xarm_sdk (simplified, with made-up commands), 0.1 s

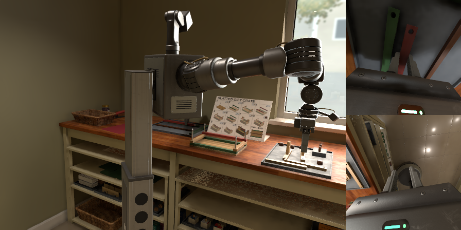R 435 -455 207, 0 0 -100, -70 -71 0, 33. L 451 740 39, 0 0 -100, -78 -63 0, 21. Base. Camera -379 -1218 515, 33 92 -19, 94 -34 3
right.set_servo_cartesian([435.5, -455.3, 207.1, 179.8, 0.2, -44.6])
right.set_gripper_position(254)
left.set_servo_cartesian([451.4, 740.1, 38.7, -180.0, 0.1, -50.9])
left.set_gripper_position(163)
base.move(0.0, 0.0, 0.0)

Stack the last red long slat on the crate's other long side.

right.set_servo_cartesian([434.6, -455.9, 207.2, 179.9, 0.1, -44.6])
left.set_servo_cartesian([446.9, 693.9, 68.0, -180.2, 0.1, -50.9])
left.set_gripper_position(0)
